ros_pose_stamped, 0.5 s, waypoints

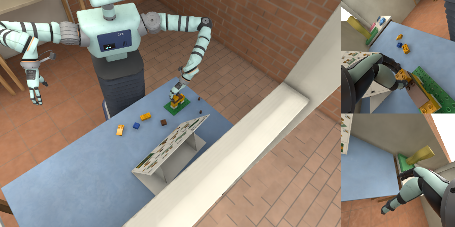R 449 -379 405, 0 0 -100, 94 -34 0, 81, tips 13 -10 103, 18 89 104, 3 89 105. L 439 250 112, 0 0 -100, -39 92 0, 27, tips 13 -19 104, 18 -58 105, 4 -58 105. Camera 1169 -124 1156, -50 24 -83, 36 93 6
right_pose: {position: {x: 0.4487, y: -0.3793, z: 0.4046}, orientation: {x: -0.820, y: -0.573, z: -0.001, w: 0.001}}
right_gripper: {position: 0.0806}
right_thumb: {thumb_x: 0.0127, thumb_y: -0.0103, thumb_z: 0.1033}
right_index: {index_x: 0.0178, index_y: 0.0890, index_z: 0.1043}
right_middle: {middle_x: 0.0034, middle_y: 0.0895, middle_z: 0.1053}
left_pose: {position: {x: 0.4388, y: 0.2502, z: 0.1116}, orientation: {x: 0.197, y: -0.980, z: 0.002, w: 0.001}}
left_gripper: {position: 0.0266}
left_thumb: {thumb_x: 0.0127, thumb_y: -0.0187, thumb_z: 0.1041}
left_index: {index_x: 0.0178, index_y: -0.0578, index_z: 0.1052}
left_middle: {middle_x: 0.0036, middle_y: -0.0578, middle_z: 0.1054}

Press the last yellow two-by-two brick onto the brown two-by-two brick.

right_pose: {position: {x: 0.4488, y: -0.3793, z: 0.4045}, orientation: {x: -0.820, y: -0.573, z: -0.001, w: 0.001}}
right_thumb: {thumb_x: 0.0126, thumb_y: -0.0102, thumb_z: 0.1033}
left_pose: {position: {x: 0.4389, y: 0.2492, z: 0.1084}, orientation: {x: 0.194, y: -0.981, z: 0.002, w: 0.001}}
left_gripper: {position: 0.0116}
left_thumb: {thumb_x: 0.0136, thumb_y: -0.0343, thumb_z: 0.1004}
left_index: {index_x: 0.0174, index_y: -0.0485, index_z: 0.1030}
left_middle: {middle_x: 0.0038, middle_y: -0.0512, middle_z: 0.1034}
